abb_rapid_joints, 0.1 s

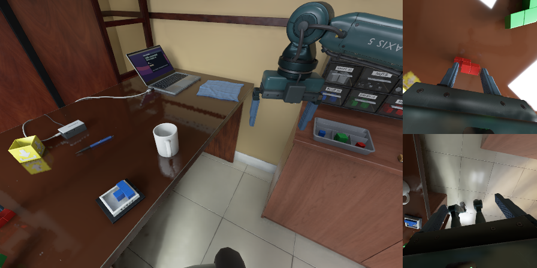R joints 107 30 -91 87 -76 98 -122, 490 -128 198, 0 0 -100, 0 -100 0, 110. L joints 94 117 -96 117 -92 88 -96, 228 533 47, 1 -1 -100, -99 10 -1, 51. Torso joints 252. Base. Camera 115 12 442, 77 11 -62, 14 -99 0
T_ROB_R: MoveAbsJ [107.1,30.3,-91.1,87.2,-75.6,98.1,-122.2], vmax, fine, tool0;
T_ROB_R: g_MoveTo 110.0;
T_ROB_L: MoveAbsJ [93.7,117.1,-96.4,116.8,-92.3,87.6,-95.9], vmax, fine, tool0;
T_ROB_L: g_MoveTo 50.7;
Set_torso [252.2];
Set_base [0.0,0.0,0.0];

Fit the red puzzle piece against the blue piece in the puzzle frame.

T_ROB_R: MoveAbsJ [107.0,30.3,-91.2,87.3,-75.6,98.0,-122.2], vmax, fine, tool0;
T_ROB_L: MoveAbsJ [93.1,117.0,-97.7,116.8,-93.0,85.9,-95.9], vmax, fine, tool0;
Set_base [-0.1,0.0,0.0];
